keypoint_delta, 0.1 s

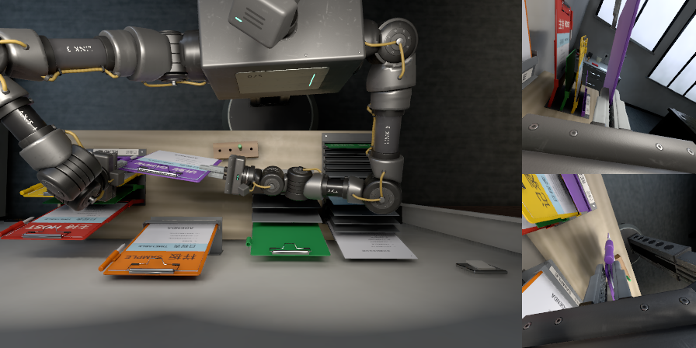R -379 885 49, 5 97 26, 15 -26 95, 12. L -182 997 48, -99 0 16, 15 -26 95, 3. Base. Camera 2106, -1 100 4, 100 1 0

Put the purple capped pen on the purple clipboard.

R495500500499500500499500500 L500500501499499495500497503 B500500500
